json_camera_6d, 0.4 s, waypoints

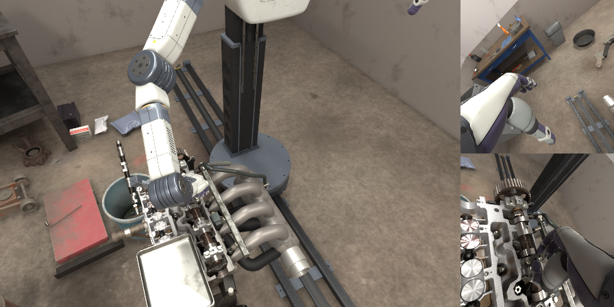R -117 139 862, 1 67 74, 30 -71 64, 6, tips 17 31 106, 18 63 108, 6 43 74, -9 40 66, -22 39 59. L 365 -229 500, 1 68 74, -44 -66 61, 96, tips 15 12 123, 21 -106 124, 4 -106 125, -13 -107 122, -28 -104 102. Base. Camera 1474, -1 -68 -74
{"right": {"position": [-0.117, 0.139, 0.862], "rotation": [-0.952, -0.218, 0.213, 0.305, -0.705, 0.640], "gripper": 0.006, "thumb": [0.017, 0.031, 0.106], "index": [0.018, 0.063, 0.108], "middle": [0.006, 0.043, 0.074], "ring": [-0.009, 0.040, 0.066], "little": [-0.022, 0.039, 0.059]}, "left": {"position": [0.365, -0.229, 0.500], "rotation": [-0.898, 0.328, -0.292, -0.439, -0.659, 0.611], "gripper": 0.096, "thumb": [0.015, 0.012, 0.123], "index": [0.021, -0.106, 0.124], "middle": [0.004, -0.106, 0.125], "ring": [-0.013, -0.107, 0.122], "little": [-0.028, -0.104, 0.102]}, "base": [0.000, 0.000, 0.000]}

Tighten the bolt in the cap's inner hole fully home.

{"right": {"position": [-0.129, 0.146, 0.862], "rotation": [-0.952, -0.219, 0.212, 0.305, -0.704, 0.642], "gripper": 0.006, "thumb": [0.017, 0.032, 0.107], "index": [0.018, 0.062, 0.108], "middle": [0.006, 0.043, 0.074], "ring": [-0.009, 0.040, 0.066], "little": [-0.021, 0.039, 0.059]}, "left": {"position": [0.366, -0.229, 0.500], "rotation": [-0.898, 0.328, -0.292, -0.440, -0.659, 0.610], "gripper": 0.096, "thumb": [0.015, 0.012, 0.123], "index": [0.021, -0.106, 0.124], "middle": [0.004, -0.106, 0.125], "ring": [-0.013, -0.107, 0.122], "little": [-0.028, -0.104, 0.102]}, "base": [0.000, 0.000, 0.000]}
